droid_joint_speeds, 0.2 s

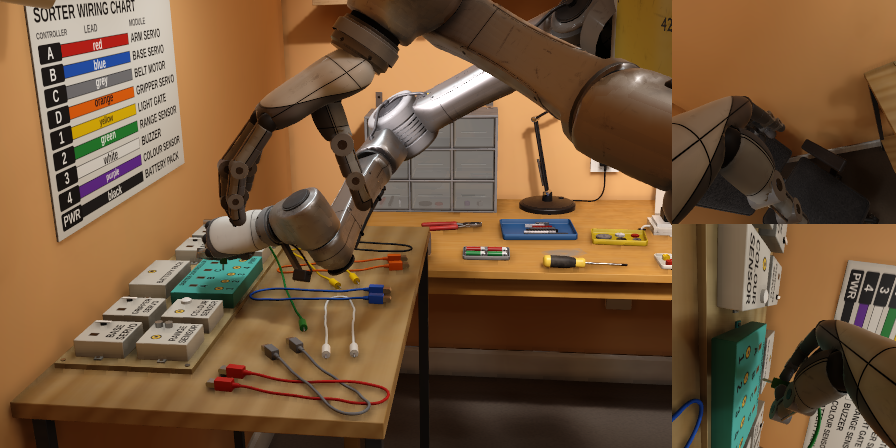R joints 44 50 -74 93 -8 -91 49, 682 -410 85, 9 -87 -49, 99 4 10, 0, tips 18 40 121, 19 61 123, 7 49 67, -11 47 60. L joints 60 59 -42 124 55 -95 67, 638 218 338, 0 0 -100, -100 0 0, 104, tips 9 10 133, 25 -112 135, 6 -113 135, -11 -113 131. Torso joints 760. Base. Camera 757 989 545, -19 -94 -28, -98 21 -4

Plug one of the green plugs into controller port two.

[-0.05, -0.04, -0.04, -0.12, -0.10, 0.08, 0.07, 1.00, 0.000, 0.000, 0.000, 0.000, 0.000, 0.000, 0.000, 0.000, 0.000, 0.000, 0.000, 0.000, 0.00, 0.00, 0.00, 0.00, 0.00, 0.00, 0.00, 0.00, 0.000, 0.000, 0.000, 0.000, 0.000, 0.000, 0.000, 0.000, 0.000, 0.000, 0.000, 0.000, 0.000, 0.000, 0.000, 0.00]
